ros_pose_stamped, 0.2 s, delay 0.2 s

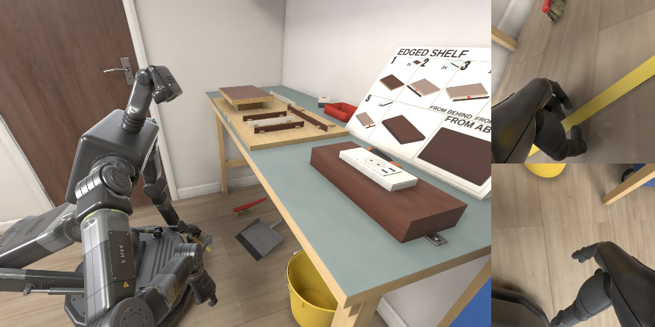R 331 -240 340, -41 28 -87, 71 -50 -50, 96, tips 15 -12 123, 24 104 125, 6 106 125, -10 40 66, -21 39 60. L 247 327 2, -7 2 -100, -74 -67 4, 16, tips 17 -25 106, 17 -69 108, 7 -43 74, -10 -40 66, -22 -39 60. Base. Camera 443 -743 1147, 13 86 -49, 98 -17 -3
right_pose: {position: {x: 0.3310, y: -0.2400, z: 0.3401}, orientation: {x: -0.859, y: -0.443, z: 0.120, w: 0.228}}
right_gripper: {position: 0.0960}
right_thumb: {thumb_x: 0.0151, thumb_y: -0.0122, thumb_z: 0.1229}
right_index: {index_x: 0.0238, index_y: 0.1039, index_z: 0.1249}
right_middle: {middle_x: 0.0061, middle_y: 0.1061, middle_z: 0.1253}
right_ring: {ring_x: -0.0098, ring_y: 0.0405, ring_z: 0.0657}
right_little: {little_x: -0.0210, little_y: 0.0394, little_z: 0.0597}
left_pose: {position: {x: 0.2474, y: 0.3270, z: 0.0022}, orientation: {x: 0.912, y: -0.408, z: -0.038, w: 0.004}}
left_gripper: {position: 0.0160}
left_thumb: {thumb_x: 0.0171, thumb_y: -0.0249, thumb_z: 0.1062}
left_index: {index_x: 0.0170, index_y: -0.0690, index_z: 0.1079}
left_middle: {middle_x: 0.0065, middle_y: -0.0430, middle_z: 0.0738}
left_ring: {ring_x: -0.0100, ring_y: -0.0397, ring_z: 0.0661}
left_little: {little_x: -0.0215, little_y: -0.0389, little_z: 0.0595}
base: {forward: 0.0000, left: 0.0000, turn_left: 0.000}

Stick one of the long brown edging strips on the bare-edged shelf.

right_pose: {position: {x: 0.3308, y: -0.2401, z: 0.3401}, orientation: {x: -0.859, y: -0.443, z: 0.120, w: 0.228}}
right_thumb: {thumb_x: 0.0149, thumb_y: -0.0119, thumb_z: 0.1224}
right_index: {index_x: 0.0233, index_y: 0.1062, index_z: 0.1238}
right_middle: {middle_x: 0.0061, middle_y: 0.1063, middle_z: 0.1253}
right_ring: {ring_x: -0.0099, ring_y: 0.0412, ring_z: 0.0652}
right_little: {little_x: -0.0207, little_y: 0.0394, little_z: 0.0597}
left_pose: {position: {x: 0.2478, y: 0.3271, z: -0.0017}, orientation: {x: 0.912, y: -0.408, z: -0.039, w: 0.005}}
left_thumb: {thumb_x: 0.0171, thumb_y: -0.0253, thumb_z: 0.1062}
left_index: {index_x: 0.0170, index_y: -0.0691, index_z: 0.1080}
left_middle: {middle_x: 0.0065, middle_y: -0.0430, middle_z: 0.0739}
left_little: {little_x: -0.0213, little_y: -0.0390, little_z: 0.0589}
base: {forward: -0.0001, left: 0.0000, turn_left: 0.000}
